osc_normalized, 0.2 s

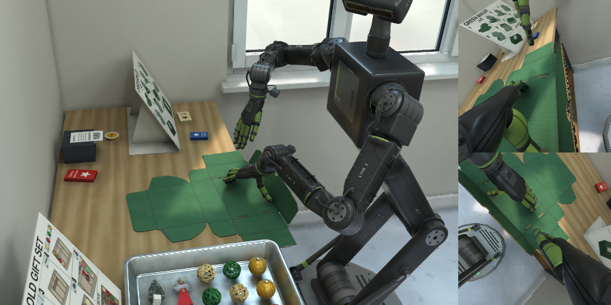R 291 -220 918, -51 -13 -85, 81 26 -52, 27, tips 56 104 74, 26 141 100, 4 151 105, -18 145 97, -40 123 85. L 377 -25 801, 0 0 -100, -58 81 0, 96, tips 15 36 107, 21 -130 107, 4 -130 108, -13 -131 105, -30 -124 84. Base. Camera 737 1356 1791, -17 -84 -51, -98 19 2

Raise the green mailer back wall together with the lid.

[0.112, -0.114, -0.024, 0.084, -0.094, 0.134, 0.42, 0.000, 0.000, 0.000, 0.000, 0.000, 0.000, 0.000, 0.000, 0.000, 0.000, 0.000, 0.000, 0.000, 0.000, 0.000, -0.001, -0.002, 0.000, 0.000, 0.000, 0.000, -1.00, 0.000, 0.000, 0.000, 0.000, 0.000, 0.000, 0.000, 0.000, 0.000, 0.000, 0.000, 0.000, 0.000, 0.000, 0.000, 0.000, 0.000, 0.000]
